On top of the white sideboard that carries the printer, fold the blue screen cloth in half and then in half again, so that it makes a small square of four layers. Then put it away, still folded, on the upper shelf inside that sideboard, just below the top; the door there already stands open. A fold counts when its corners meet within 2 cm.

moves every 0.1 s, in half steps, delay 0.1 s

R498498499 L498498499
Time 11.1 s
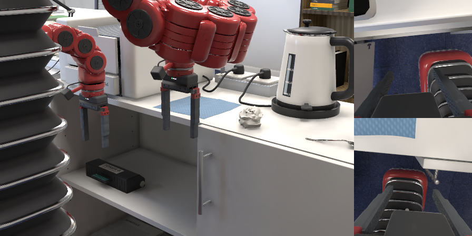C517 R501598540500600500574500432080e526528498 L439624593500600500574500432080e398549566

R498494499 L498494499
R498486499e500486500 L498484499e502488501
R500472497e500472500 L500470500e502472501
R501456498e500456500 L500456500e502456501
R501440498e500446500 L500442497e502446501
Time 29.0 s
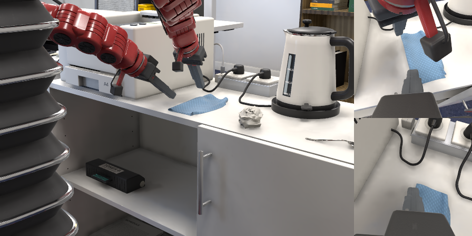C517 R516585609527582551588500453000e499518526 L496585581558564549564500424000e408528546

hold
hold
R500498497
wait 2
R499496492494486498500 L455512503496490505500
R497494488487472498500 L408524508493480512500e460492493
R496492482481462496500 L372534521487470520500
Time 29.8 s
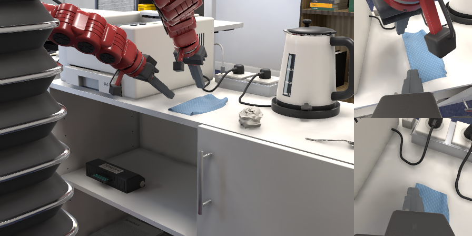C517 R516585608525583550591498458000e501517525 L491586581555566551567500426000e405528545

R494490481480458497510 L356536534483466525500
R494490481480458497500 L357530547479466527500
R494490481480456497513 L362524553477468527500
R493492480478456496500 L371516555471474528500
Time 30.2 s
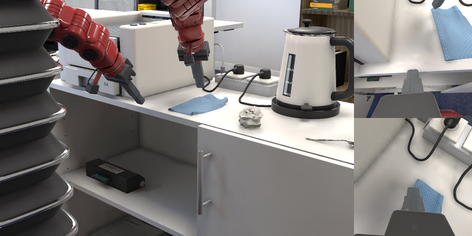C517 R516584606515588545598493481012e505514526 L469591588536578551579503439000e397523549

R495492476478456496503 L372510553468478529500
R495494476478456496500 L378500548465480529500e477424563
R495494476480456497500 L386490541464484528500e483432550
R495498476478456496500 L397480530461488525500e486446535
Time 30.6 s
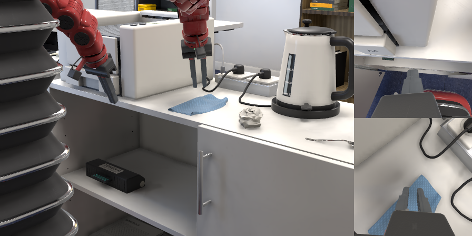C517 R515583602508593537599489506015e508511528 L449592596518591538585506448000e392511558

R497500475478458496500 L407472520457492523500e491464526
R497500475478458496500 L415466503454496518500e491480518
R498500473478458496500 L426462492456498515500e496494512
R498500473479456494500 L450470487467500507500e500504510
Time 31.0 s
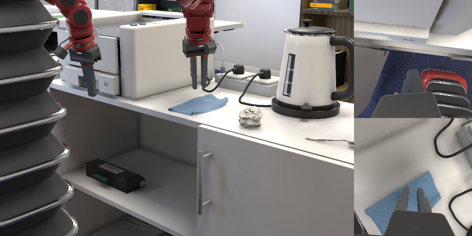C517 R515584598502596527595489531015e510509531 L435587599506598516586503450000e390506561

R497500475481456496500
R497500475478456496500
R499502472478458496500
R499502472478458496500 L501498498499500502500
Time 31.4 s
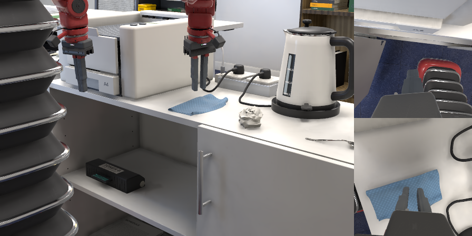C517 R514584595499599516584492554015e509506535 L432585598505600508586500449000e390507562

R499502472478458496500 L501498498
R498502473478456496500
R499502474479458494500
R500502480485470496500
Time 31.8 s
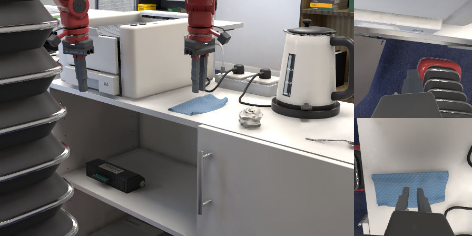C517 R514585591499600504568498573015e507504540 L432585598504600507586500449000e391507562

hold
hold
R500496497
hold
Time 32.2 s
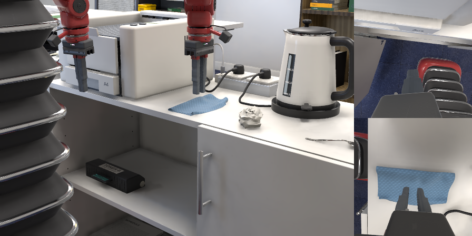C517 R514585589500600500563500578015e506504542 L432585598504600507586500449000e391507562

hold
R482508514
R465518529
R457528533e441486555
R463534525e445488553
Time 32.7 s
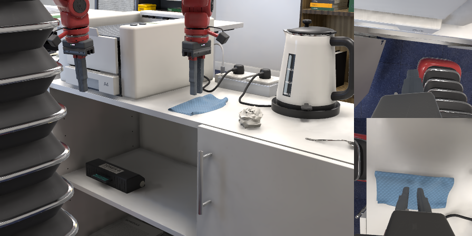C517 R510588593499600500563500578015e501503547 L432585598504600507586500449000e391507562

R476536515
R488534506501498498500
R496522499
hold
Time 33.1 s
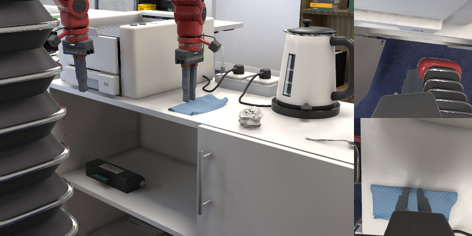C517 R508593595499600500563500578015e495502552 L432585598504600507586500449000e391507562

R501486496
R503468492500500500515
R514464485
R524476478500500500531
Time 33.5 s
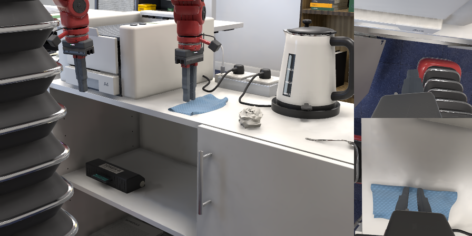C517 R508590595500600500562500578028e497502549 L432586598504600507586500449000e391507562

R533488470
R537500468500500500507
R529506475
R521516478
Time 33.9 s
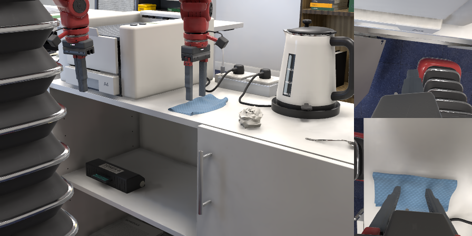C517 R513589591500600500562500578049e502504544 L432585598504600507586500449000e391507562

R512526487
R506528492
R501520498
hold
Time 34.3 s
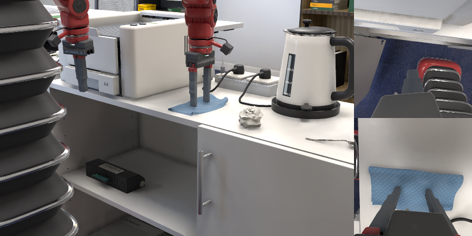C517 R515594589500600500562500578049e502505545 L432585598504600507586500449000e391507562

hold
hold
R500500497
R500502497
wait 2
R500502497500500500490
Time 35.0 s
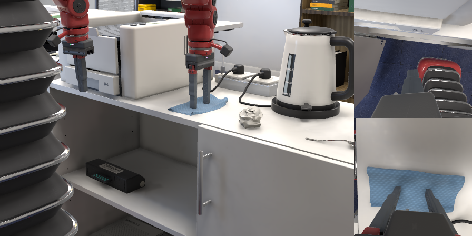C517 R515594589500600500562500578049e502505545 L432585598504600507586500449000e391507562

hold
hold
hold
R500502497500500500490
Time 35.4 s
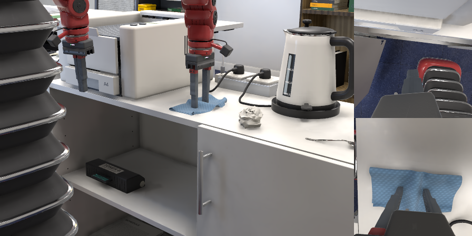C517 R515594589500600500562500578039e502505546 L432585598504600507586500449000e391507562

R500502497500500500490
hold
hold
R500502497500500500490
R500502497500500500490
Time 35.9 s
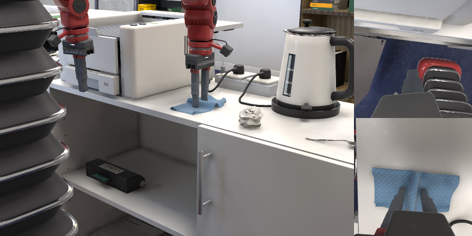C517 R515594589500600500562500578029e502505546 L432585598504600507586500449000e391507562

R500502497500500500490
hold
R500502497500500500490
R500502497500500500490
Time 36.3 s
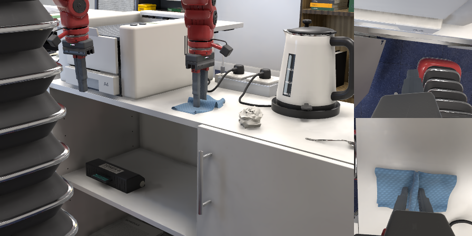C517 R515594589500600500563500578009e502505546 L432585598504600507586500449000e391507562

R500502497500500500503
hold
R500502497500500500494
R501502498500500500494
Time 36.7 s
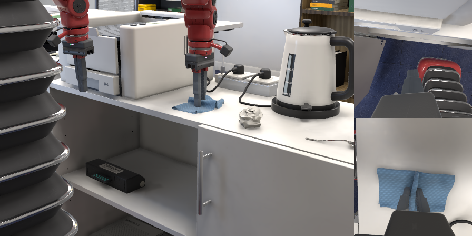C517 R515594589500600500563500578012e502505546 L432585598504600507586500449000e391507562

R501502498500500500494
hold
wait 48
R501500496
hold
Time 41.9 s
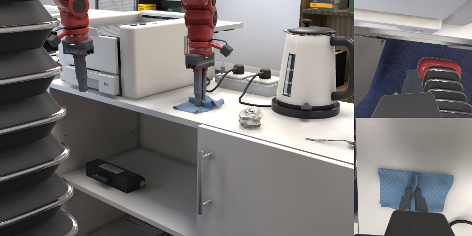C517 R515594589500600500563500578007e501505546 L432585598504600507586500449000e391507562

hold
R500494497
R500486497
R500474497
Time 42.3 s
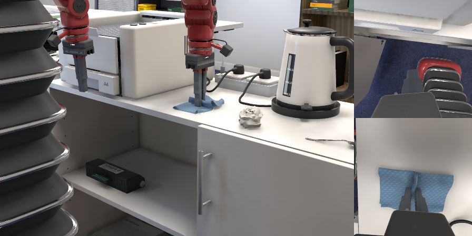C517 R515594589500600500563500578007e502505545 L432585598504600507586500449000e391507562

R500464497
R500470497
hold
R501494496500500500500
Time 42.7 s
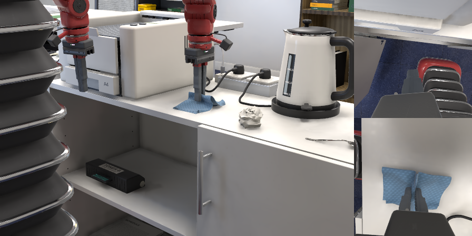C517 R515589589500600500562500578007e504504543 L432585598504600507586500449000e391507562

hold
hold
hold
R503484500504500498500
R506472502506500495500
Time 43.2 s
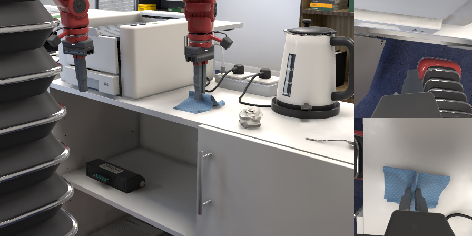C517 R515589589500600500562500578007e504504543 L432585598504600507586500449000e391507562

R506464505508500493500
R506462505510500493500
R502472504
hold
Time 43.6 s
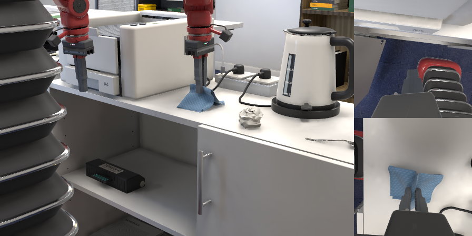C517 R516583590504600505562493578007e507504538 L432585598504600507586500449000e391507562

hold
hold
hold
R512472514506500495500e506482499 Le500500500
R527448531514500488500
